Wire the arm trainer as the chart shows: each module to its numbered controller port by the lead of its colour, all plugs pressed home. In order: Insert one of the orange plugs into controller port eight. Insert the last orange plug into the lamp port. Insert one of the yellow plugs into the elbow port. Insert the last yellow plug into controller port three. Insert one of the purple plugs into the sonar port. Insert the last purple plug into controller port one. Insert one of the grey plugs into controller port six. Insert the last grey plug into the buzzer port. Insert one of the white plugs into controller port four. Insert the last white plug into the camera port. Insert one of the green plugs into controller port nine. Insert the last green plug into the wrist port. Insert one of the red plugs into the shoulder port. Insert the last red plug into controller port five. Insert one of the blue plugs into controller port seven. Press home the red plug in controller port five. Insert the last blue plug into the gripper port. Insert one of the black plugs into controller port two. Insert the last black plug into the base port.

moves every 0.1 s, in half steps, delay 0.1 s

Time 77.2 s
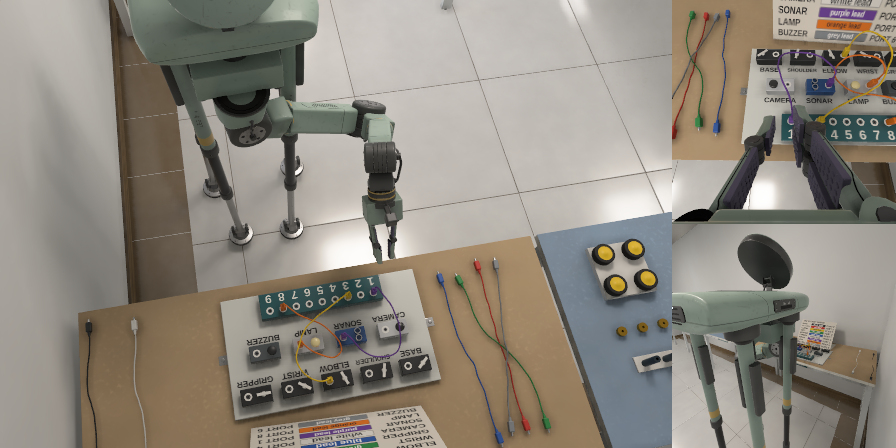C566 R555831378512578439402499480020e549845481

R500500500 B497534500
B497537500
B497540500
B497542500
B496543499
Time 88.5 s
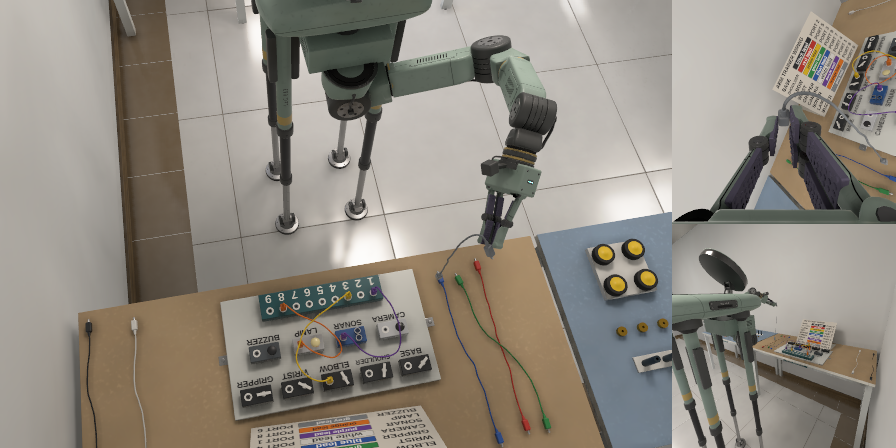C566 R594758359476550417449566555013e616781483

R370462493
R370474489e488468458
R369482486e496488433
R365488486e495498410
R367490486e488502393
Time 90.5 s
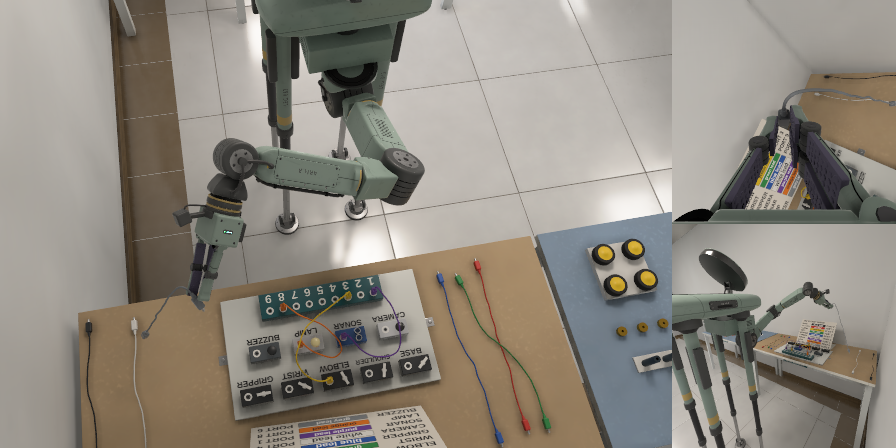C566 R457763330476550417449566555013e553773398

R406570450
R418574455
R435578464
R463584478499500504500
R493588493499496506500
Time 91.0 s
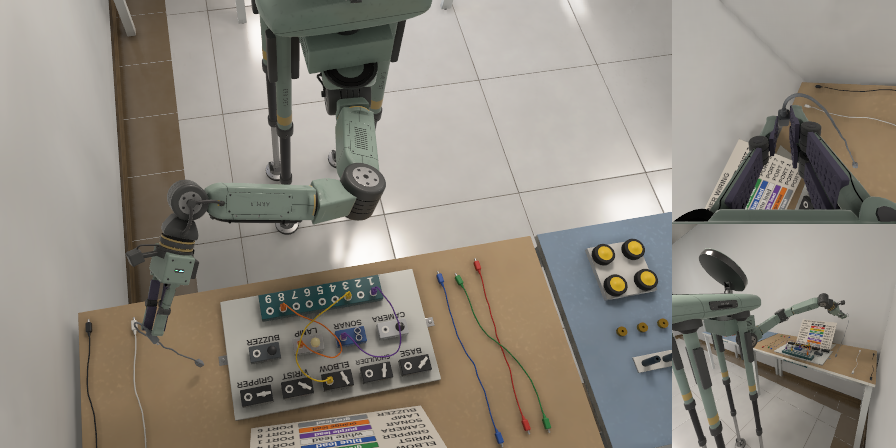C566 R435783319476550417449566555013e534780392

R528586514503488509500e536534491
R553582534506480513500e551530496
R571572549508474517500e561530499
R582566559509470522500
R589564564511466524500
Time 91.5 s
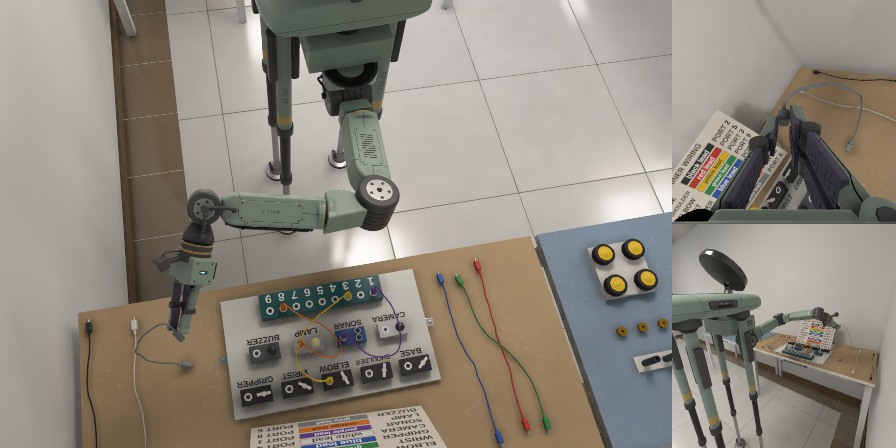C566 R446804327483550415433557547013e543789390

R588560564513464524500
R589560566513464524500
R589560568511464524500e556504517
R589560566511464524500e557466527
R591562566511462524500e558454531
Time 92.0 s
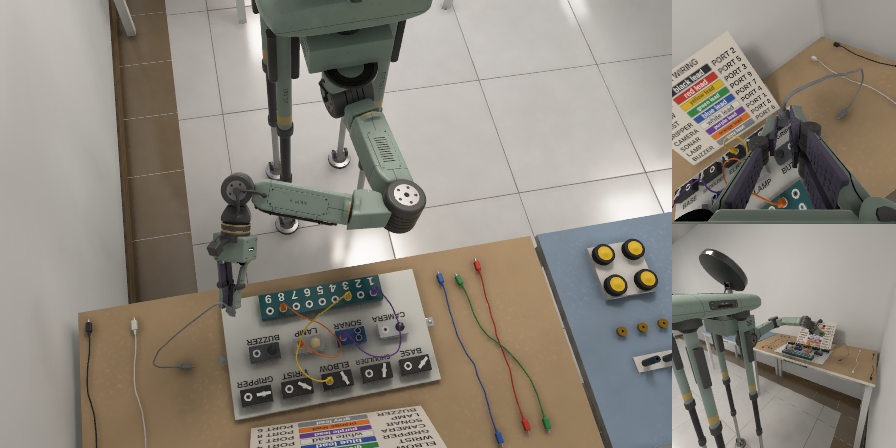C566 R469819345496554416411536527013e559797392

R591562566513464524500e555456535
R593564565513464524500e555472535
R593564554513464522500e555484535
R592566544511464522500e560508533
R587570527509468520500
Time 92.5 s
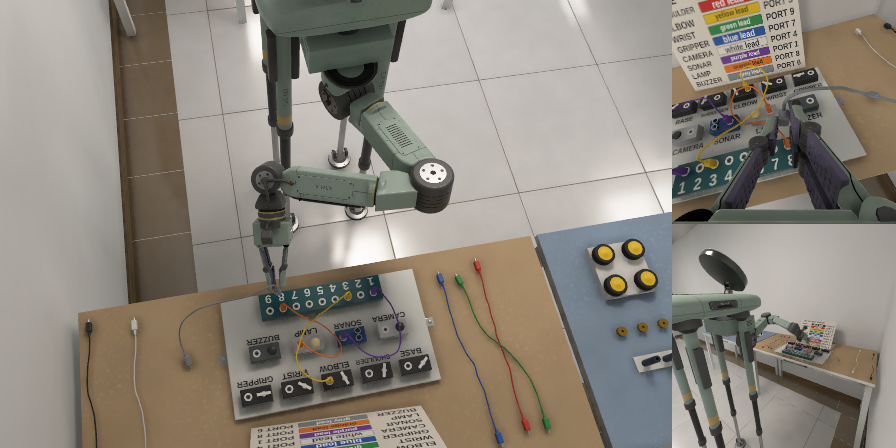C566 R492836361509562422401513499013e575789401

R575568509508474517500
R554558492506482513500
R535544485505488507500
R520528489
R509514495502498502500
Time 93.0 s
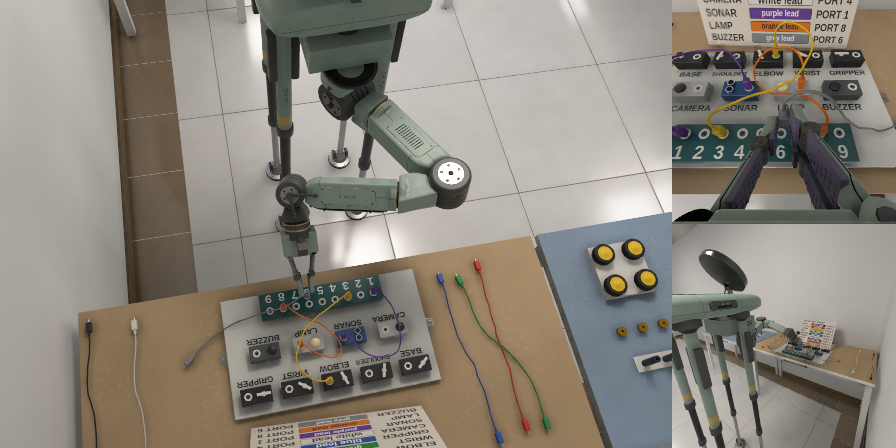C566 R507851361515568428402501481013e588798408

hold
hold
hold
R502524500498500502500
R504546501
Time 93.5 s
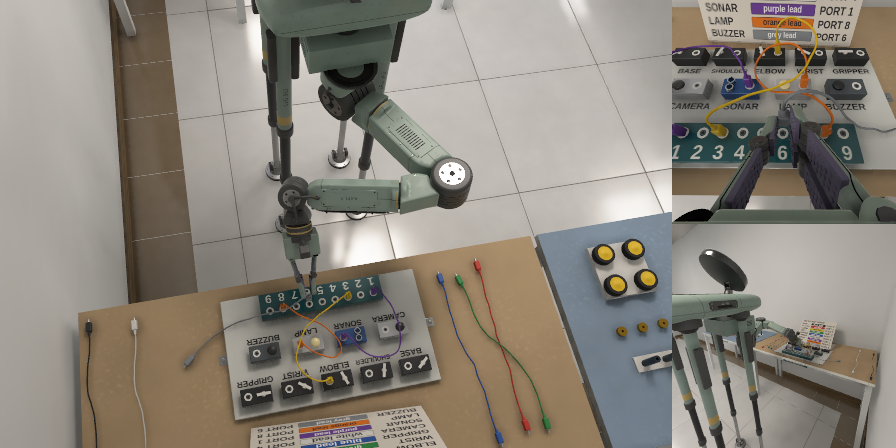C566 R508852361515568428402500481013e589800408

R504546503500500502500
R500532502
R500522500
R500520500
R500518500502500500500
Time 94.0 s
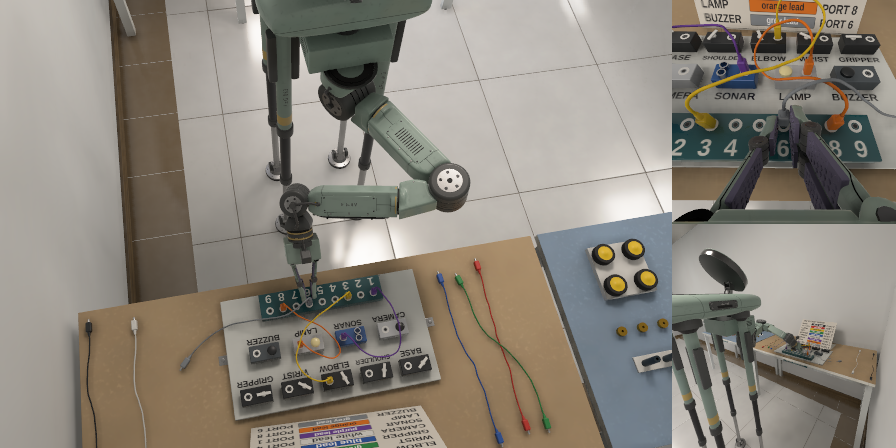C566 R508862361514568428402499480013e589805408

R500520500
R500524498504500501500
R500526498
R500522498506500501500
hold
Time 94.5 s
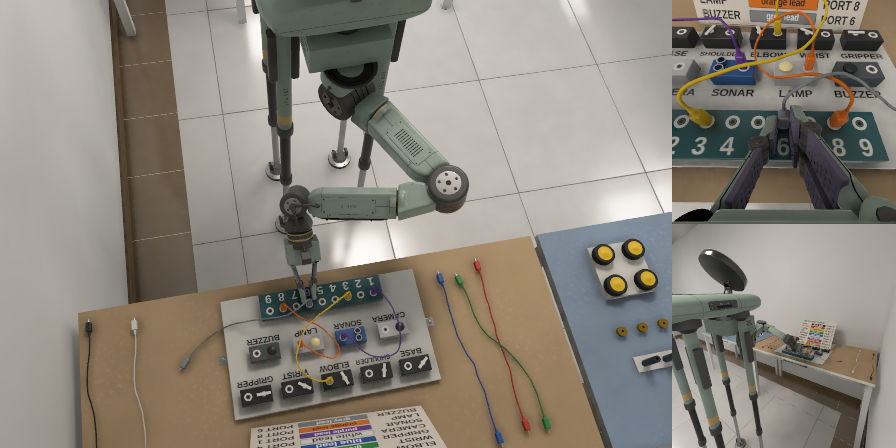C566 R508864361514567427402499480013e589807408

hold
R500508498502500500500
R500502500500500500510
R500500500500500500507
hold
hold
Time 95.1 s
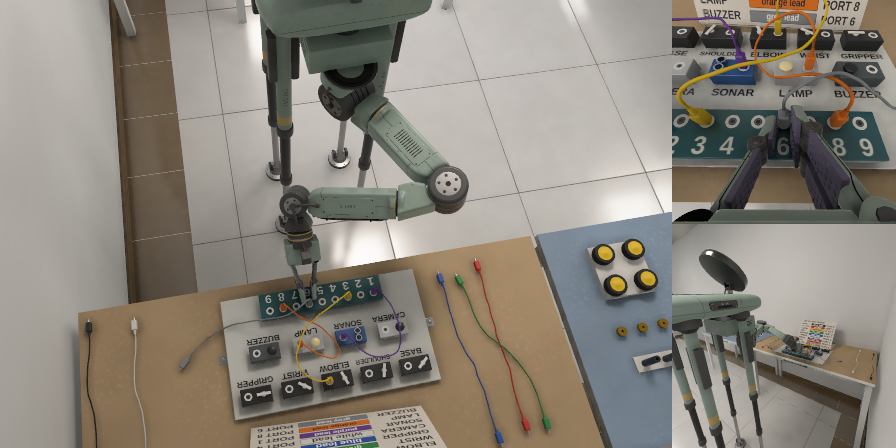C566 R508864361514567427402499480018e589807408

R500496502502500500500
R498476514508500501500e502478502
R496454526516500502500e507468507
R496430530518500503500e507466509
R496416528516500502500
